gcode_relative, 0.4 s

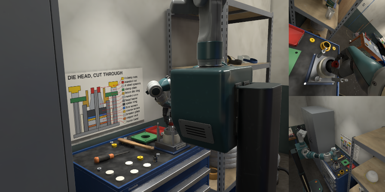R 462 -333 144, 0 1 -100, -32 -95 0, 13, tips 16 27 124, 17 67 125, 6 45 63, -10 43 56, -22 42 51. Base. Camera -296 634 496, 69 -70 -16, -72 -70 -4

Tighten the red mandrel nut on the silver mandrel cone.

G91 G1 X-0.8 Y0.2 Z-1.0 A0.1 B0.0 C44.9 S21.6
M100 (thumb) -1.0 -5.0 0.0
M100 (index) -1.7 5.1 0.0
M100 (middle) 0.0 -0.4 7.0
M100 (ring) 0.2 -1.6 4.7
M100 (little) -0.4 -1.2 3.2
